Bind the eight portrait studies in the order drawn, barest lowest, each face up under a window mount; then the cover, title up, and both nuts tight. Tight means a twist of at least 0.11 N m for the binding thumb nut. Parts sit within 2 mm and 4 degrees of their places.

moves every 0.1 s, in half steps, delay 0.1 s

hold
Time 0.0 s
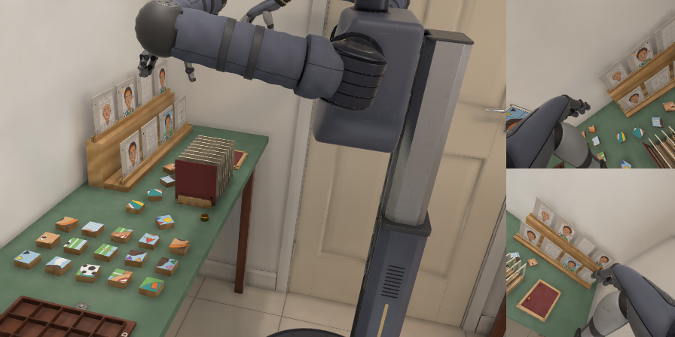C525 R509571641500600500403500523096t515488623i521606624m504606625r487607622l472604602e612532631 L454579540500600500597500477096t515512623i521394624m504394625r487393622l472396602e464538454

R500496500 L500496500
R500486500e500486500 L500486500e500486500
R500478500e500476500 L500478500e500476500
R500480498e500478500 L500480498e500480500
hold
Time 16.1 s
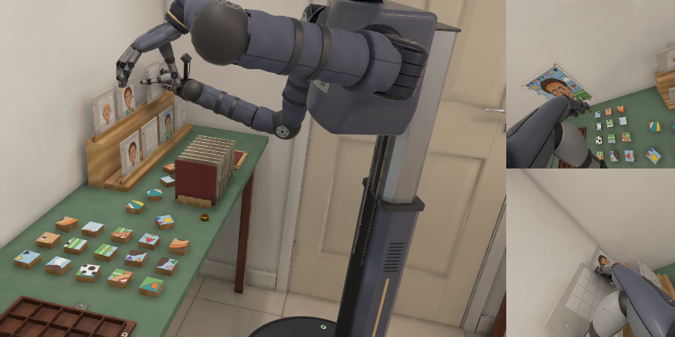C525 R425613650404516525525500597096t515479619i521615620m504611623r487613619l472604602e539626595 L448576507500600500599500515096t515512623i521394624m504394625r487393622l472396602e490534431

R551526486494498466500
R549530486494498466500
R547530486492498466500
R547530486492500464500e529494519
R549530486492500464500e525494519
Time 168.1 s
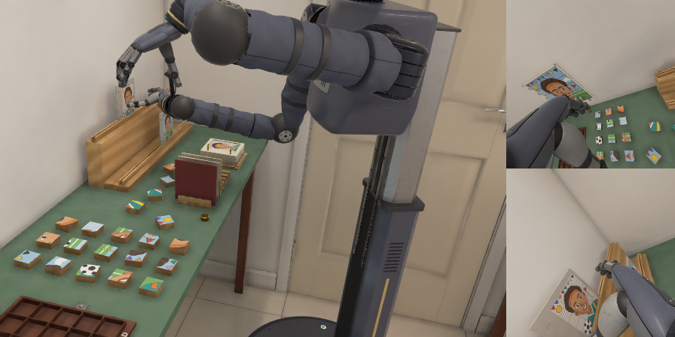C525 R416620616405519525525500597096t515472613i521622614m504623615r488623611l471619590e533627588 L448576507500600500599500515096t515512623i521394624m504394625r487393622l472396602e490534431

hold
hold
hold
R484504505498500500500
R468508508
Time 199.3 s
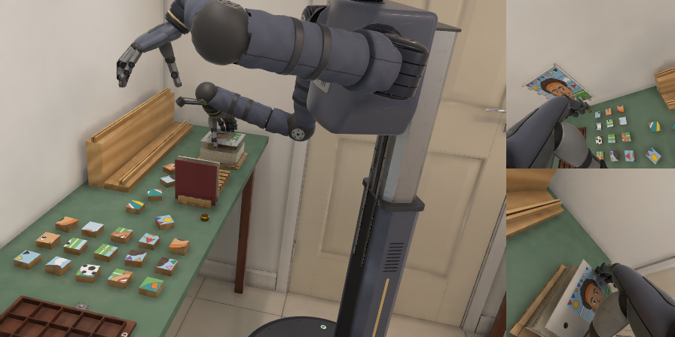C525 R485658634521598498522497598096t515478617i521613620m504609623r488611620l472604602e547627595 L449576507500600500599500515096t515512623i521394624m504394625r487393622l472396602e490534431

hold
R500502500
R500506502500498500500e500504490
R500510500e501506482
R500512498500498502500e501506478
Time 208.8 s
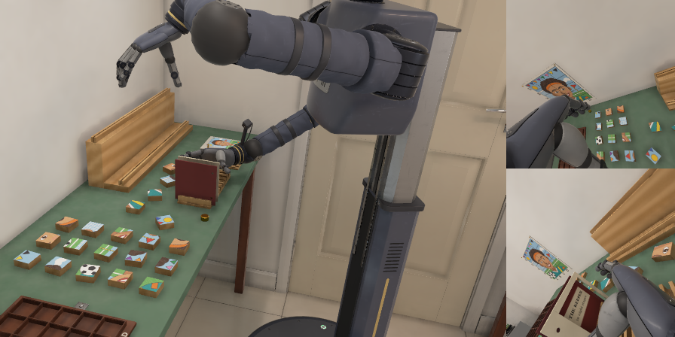C525 R475653562474507404403500526096t515471613i521622614m504623615r487623611l471619590e575610619 L449576507500600500599500515096t515512623i521394624m504394625r487393622l472396602e490534431

R492508468500498500500e495516482
R492508464
R494506468
R493504472
R495504480
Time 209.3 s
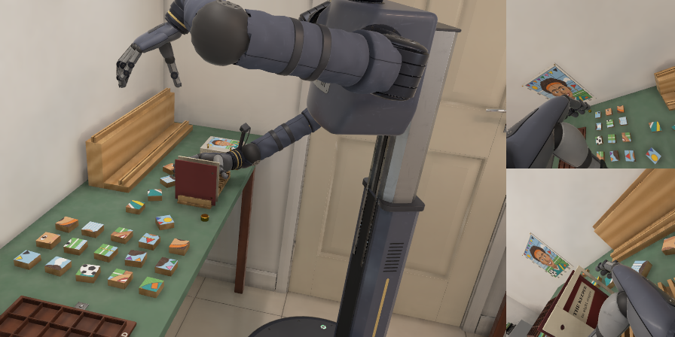C525 R473654554475507403403500525096t515471613i521622614m504623615r487623611l471619590e573614614 L448576507500600500599500515096t515512623i521394624m504394625r487393622l472396602e490534431

R498502490
hold
hold
Rt500505503i500495504m500496503r500496503l501496504
Ri500494504m500495504r500495504
Ri500494504r500495504l500495504
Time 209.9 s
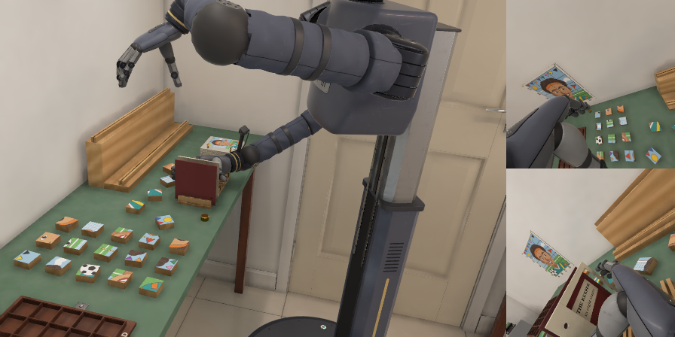C525 R473655552475507403403500525096t515473614i521620616m504621616r487621613l472617592e573615614 L448576507500600500599500515096t515512623i521394624m504394625r487393622l472396602e490534431

Ri500494504m500495504r500495503l500495504
Rt500501501i500495503m500495503r500494503l500495504
Rt500502501i500498501m500495503r500495503l500494504
Rt500504502i500500499m500495503r500496503l500495504
R500500498t500501501m500495503r500499501l500495504
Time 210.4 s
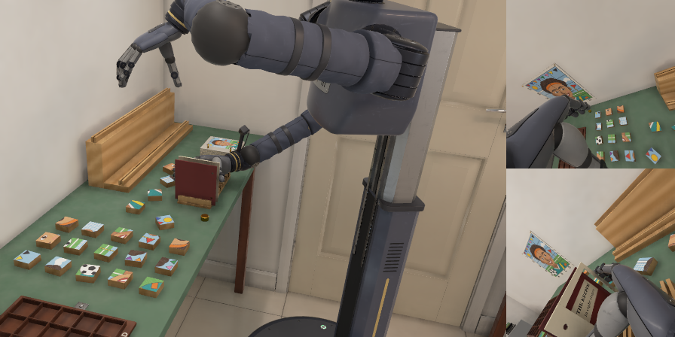C525 R473655552475507403403500525096t515477617i521614619m504613622r487614618l472608599e573615614 L448576507500600500599500515096t515512623i521394624m504394625r487393622l472396602e490534431

Ri500499501m500499500l500498502
Rt500504502i500497502r500498501
Rt501509503i499495502m500499499
Rt501510503i499494502m500497500r500497501
Rm500496501r500496501e509506484
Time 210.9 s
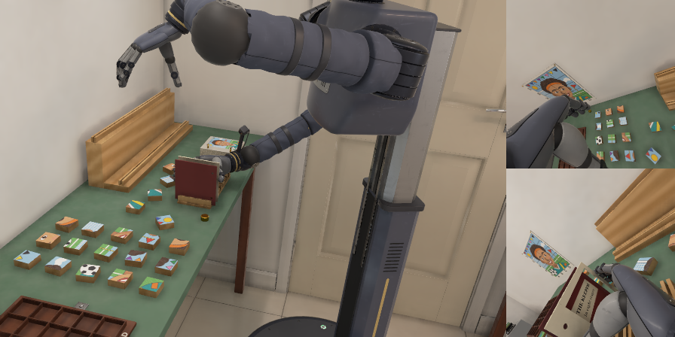C525 R473655552475507403403500525096t515480619i521615619m504613622r487614618l472605602e573615614 L448576507500600500599500515096t515512623i521394624m504394625r487393622l472396602e490534431

Rt499506502i500493503m500495501e518512467
Re520514459
Re520516457
Re518516453
Re516516449
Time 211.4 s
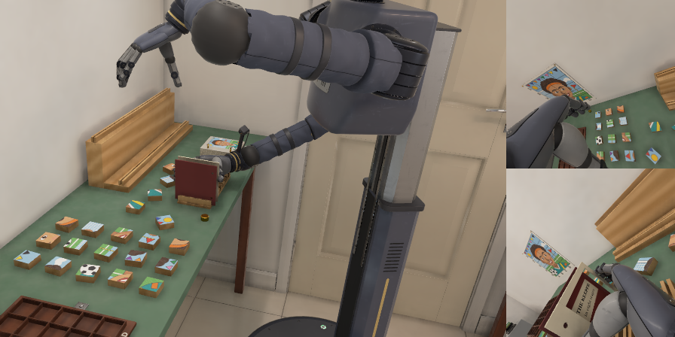C525 R473655552475507403403500525096t515480619i521615619m504612622r487613618l472605602e578619603 L449576507500600500599500515096t515512623i521394624m504394625r487393622l472396602e490534431

Re515516445
R500498500e510514448
R502496504498500500500t498506502i501493503r501497501e506508468
R502490506496500500500e504500490
R500478506e508494508
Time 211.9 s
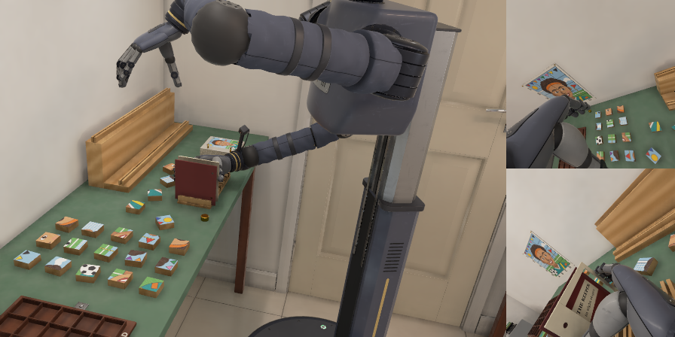C525 R473654553476506403403500524096t515480619i521614619m504612622r487613618l472605602e580621593 L448576507500600500599500515096t515512623i521394624m504394625r487393622l472396602e490534431

R502468506e511490517
R503468512e513488519
R505472522500504500500e515488519
R508476532500510500500
R512480541502516496500t498506501
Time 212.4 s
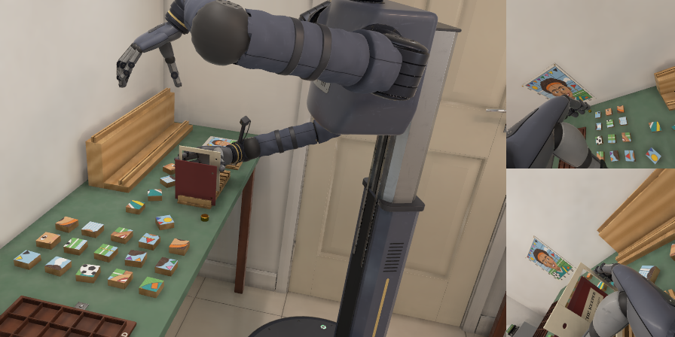C525 R473646557474506404404500526096t515480619i522614619m504612622r488614618l472605602e585618598 L448576507500600500599500515096t515512623i521394624m504394625r487393622l472396602e490534431

R512488541504524494500
R510494537506532492500
R510498535506534492500
R508498532506534492500
R508496532506534492500
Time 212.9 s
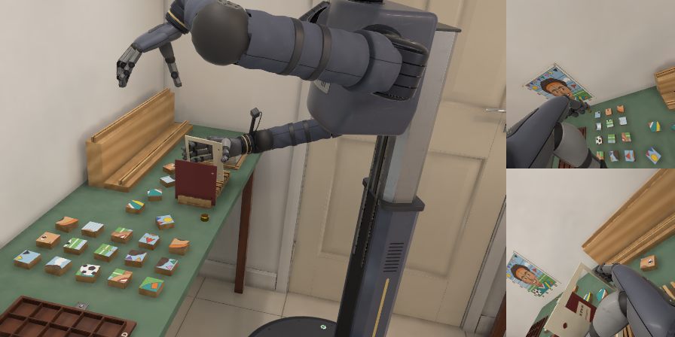C525 R475644568450513414414504551096t515481618i522614619m504612622r488614618l472605602e596613592 L449576507500600500599500515096t515512623i521394624m504394625r487393622l472396602e490534431

R508496532506534492500
R508496532506536492500t498504501i499493502m500495501r500496502
R508492532506536492500
R508492532508534492500
R508492532508534492500r500495502
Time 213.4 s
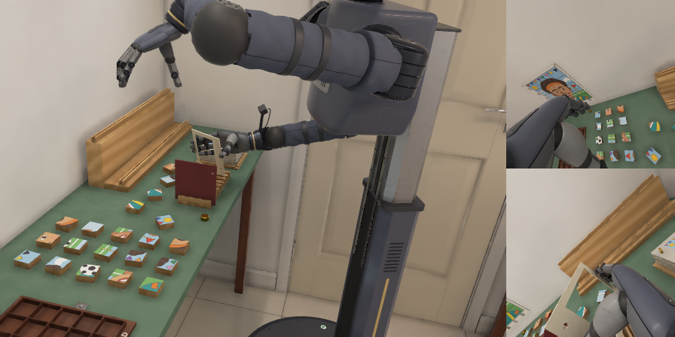C525 R477643578426522436436506576096t515480618i521613619m504612622r487613619l472605602e604609582 L449576507500600500599500515096t515512623i521394624m504394625r487393622l472396602e490534431

R507490530506534492500
R507490530506534490500e509492480
R507490530506534490500e506494494
R506488532506534492500e502498498
R505490530506536494500e496504500
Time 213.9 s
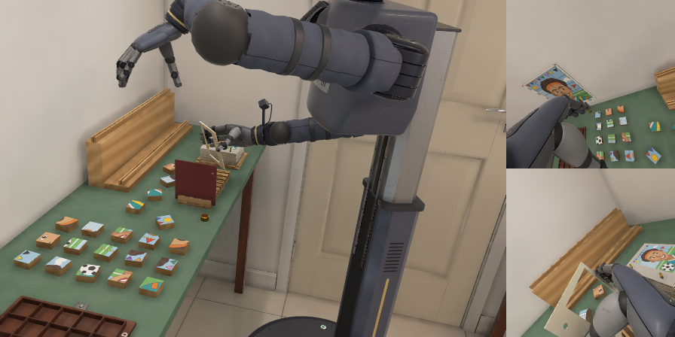C525 R478641588413533464464504593096t515480618i521613619m504612622r487613619l472605602e607607577 L449576507500600500599500515096t515512623i521394624m504394625r487393622l472396602e490534431

R505490530506534492500e490508504
R502488532507532488500e486512507
R504490534507530484500e481514513
R504492536505526480500e479518515
R502492538503522474500e475520519
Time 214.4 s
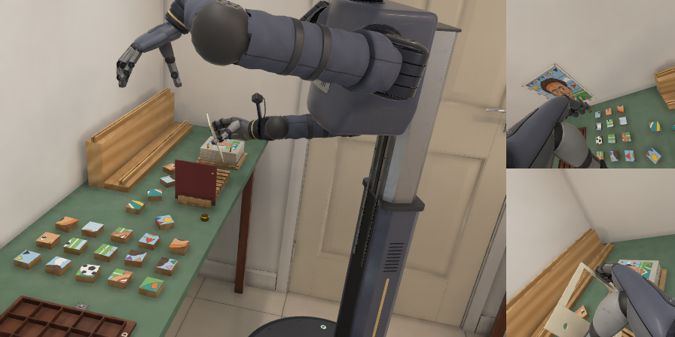C525 R480639598410544494494500600096t515480618i521613619m504612622r487613619l472605602e603610580 L448576507500600500599500515096t515512623i521394624m504394625r487393622l472396602e490534431

R502494538500514468500
R500496538498510466500
R500500536498508466500
R500502536498506464500
R500504536498506464500e448522540
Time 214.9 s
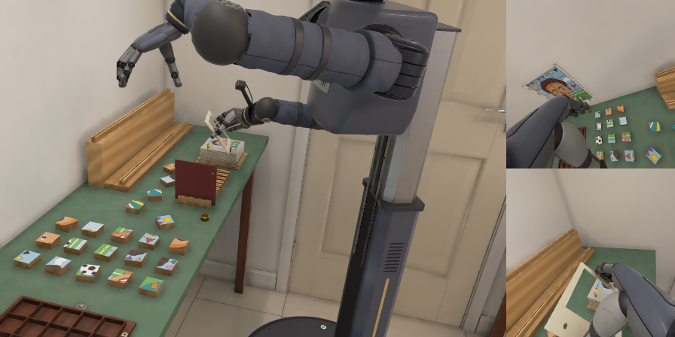C525 R481639608427569503506501600096t515480618i521613619m504612622r487613619l472605602e593616588 L448576507500600500599500515096t515512623i521394624m504394625r487393622l472396602e490534431

R500506536496506464500
R500510536496508464500
R500514536498508464500
R500516536498506464500
R500518536498506464500i501494503e440512533
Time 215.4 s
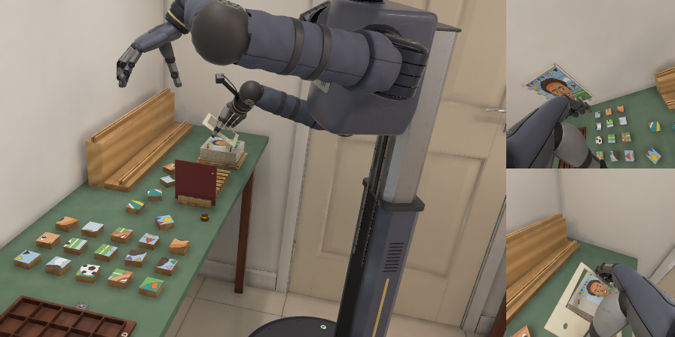C525 R482642618455589505512501599096t515480618i521613619m504612622r487613619l472605602e577621596 L448576507500600500599500515096t515512623i521394624m504394625r487393622l472396602e490534431

R500522538498508464500e440508533
R498524538498508464500
R498526536496506464500
R498526536498506466500
R500528534497506470500
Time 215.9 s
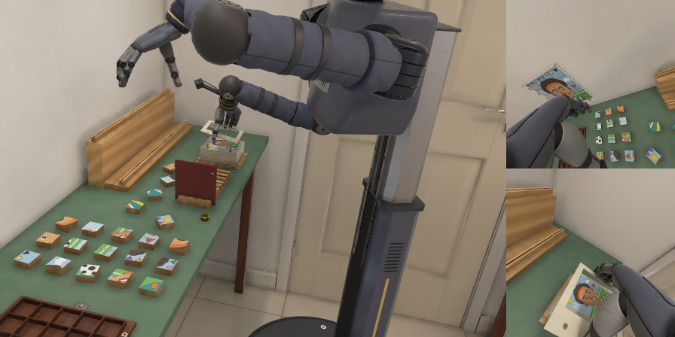C525 R483649629487599504518499598096t515480618i522613620m504612622r487613619l472605602e562623604 L448576507500600500599500515096t515512623i521394624m504394625r487393622l472396602e490534431

R501528528497506474500
R501526518499504482500
R500522508
R500512502500500498500
hold
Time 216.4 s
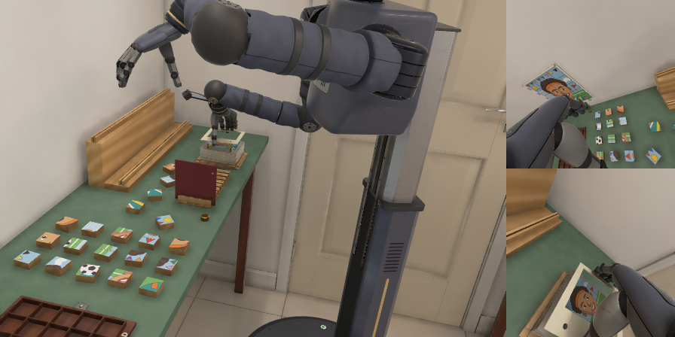C525 R484656634504600502522497598096t515480618i522613620m504612622r487613619l472605602e556623605 L448576507500600500599500515096t515512623i521394624m504394625r487393622l472396602e490534431

hold
hold
R502506500502500504500
R504514498504500506500
R502516498502500506500e512500499
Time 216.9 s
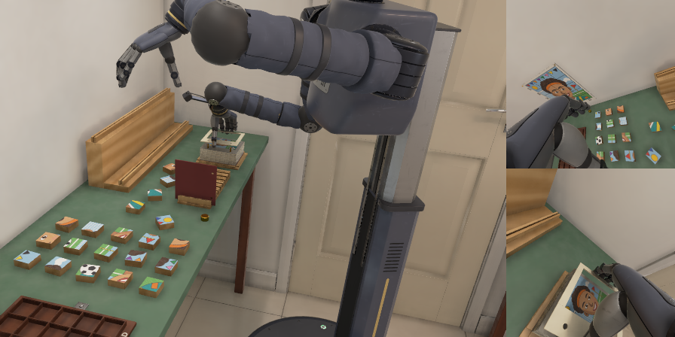C525 R484658634502600504522496598096t515480618i522613620m504612622r487613619l472605602e558623604 L448576507500600500599500515096t515512623i521394624m504394625r487393622l472396602e490534431

R500514498
R500510500
R500508500
R500504500
hold
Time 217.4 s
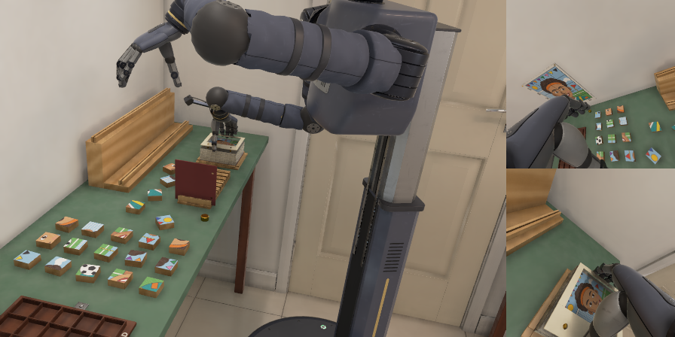C525 R484661634501600504522496598096t515480618i522613620m504612622r487613619l472605602e559623604 L448576507500600500599500515096t515512623i521394624m504394625r487393622l472396602e490534431

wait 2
Rt497504501i500496501r500497501
Rt500501501i500499501m500499501r500499500
Rt500499500i500501500m500501500r500501500
Rt503498499i500502499m500502498r500502499l500502498
Rt502497498i500503497m500503497r500503498l500504497
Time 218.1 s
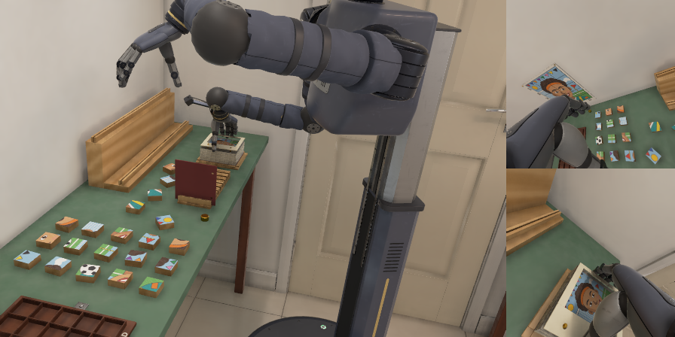C525 R484661634501600504522496598096t516478618i522615619m504613622r487614618l472605602e559623604 L448576507500600500599500515096t515512623i521394624m504394625r487393622l472396602e490534431

Rt500496497i500504496m500504496r500504497l500506496
Rt495496497i500504497m500507496r500507494l500511492
Rt498498498
Rr500503497
Rt502500500l499504497
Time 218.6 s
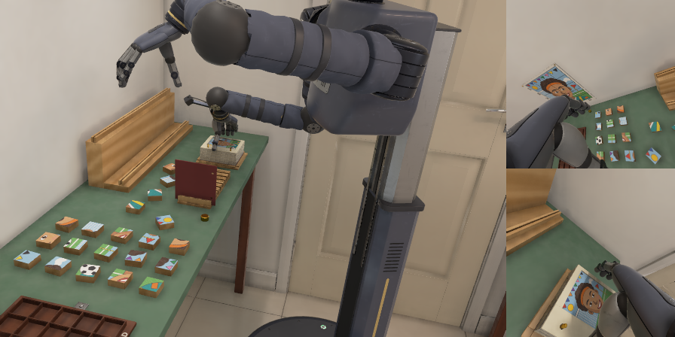C525 R484660634501600504522496598096t514473614i522620615m504621617r487621612l472615594e559623604 L448576507500600500599500515096t515512623i521394624m504394625r487393622l472396602e490534431

hold
hold
R500482498
R500464494502500504500t500499499i499502499m500501499r500501499l500501499
R501462486501498512500
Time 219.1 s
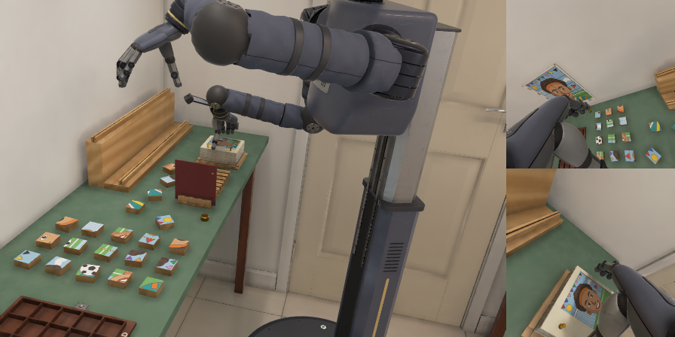C525 R484657633499600504522496598096t515473614i522620615m504621616r487621612l471618592e559623605 L448576507500600500599500515096t515512623i521394624m504394625r487393622l472396602e490534431

R501470476501494520500t500498499i500502499m500502499r500502499l500501499
R502482468503492528500i500501499m500501499l500501499
R500492464502492532500e557496479
R500496462502490534500e561492479
R500496462504490534500e563490475
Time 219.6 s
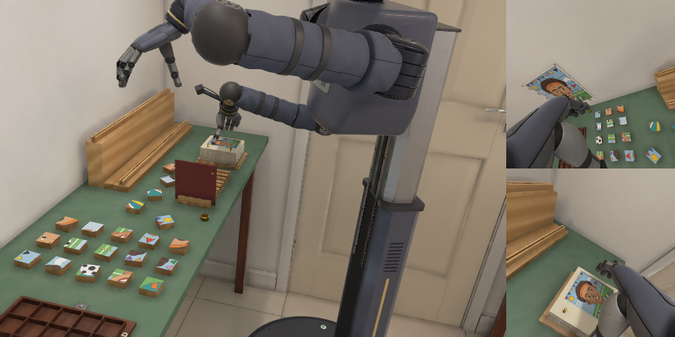C525 R483652625474596505515499599096t515471613i521622614m504622615r487623611l471619591e571622600 L448576507500600500599500515096t515512623i521394624m504394625r487393622l472396602e490534431

R500496462502492534500e561488473
R498496462502492534500e559484477
R498498462502490534500e556478493
R498498460502490534500e552474506
R498498462502490534500e548476500
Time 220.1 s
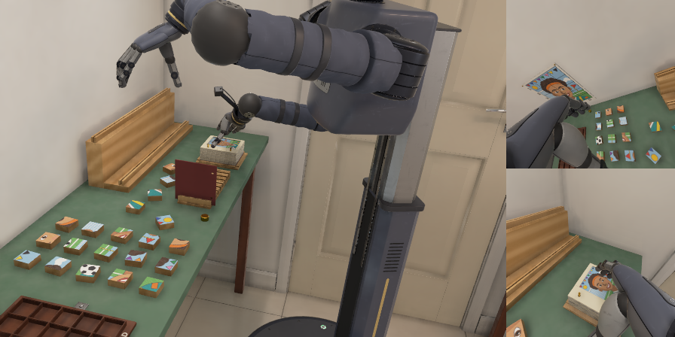C525 R481650614444583504507500600096t515471613i521622614m504622615r487623611l471619590e586617596 L449576507500600500599500515096t515512623i521394624m504394625r487393622l472396602e490534431

R498498462502490534500e542476500
R498498460500488532500e536474510
R498498460499486530500e532476510
R498500460497480526500e528476507
R496502460493474522500e526476509
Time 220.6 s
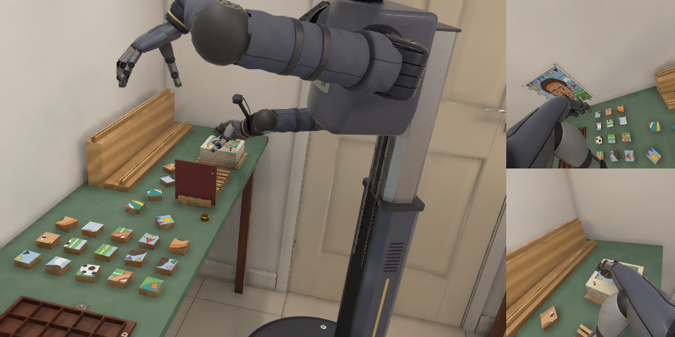C525 R479649603423564495493500600096t515471613i521622614m504622615r487623611l471619590e596611598 L448576507500600500599500515096t515512623i521394624m504394625r487393622l472396602e490534431

R496502462491472518500e524478507
R496502464489470514500e519480513
R496502464489468514500e513480523
R496502464489468514500e507482524
R496504464489470512500
